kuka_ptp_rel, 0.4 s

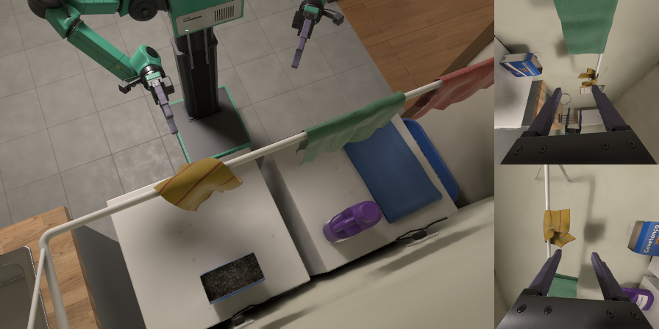R joints 11 116 -30 141 -34 -54 47, 504 -248 1388, 99 0 14, 14 0 -99, 59. L joints 83 100 -82 142 -2 -2 4, 460 130 1423, 77 -64 0, 0 0 100, 60. Torso joints 937. Camera 948 -281 2245, -29 18 -94, 40 92 6

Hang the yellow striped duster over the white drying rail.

R: PTP_REL {A1 -6.85, A2 17.62, A3 3.52, A4 0.51, A5 -0.13, A6 -5.00, A7 17.39}
L: PTP_REL {A1 -1.33, A2 0.09, A3 1.66, A4 -0.02, A5 0.56, A6 0.09, A7 -0.13}
SET_torso({t1 -1.7})
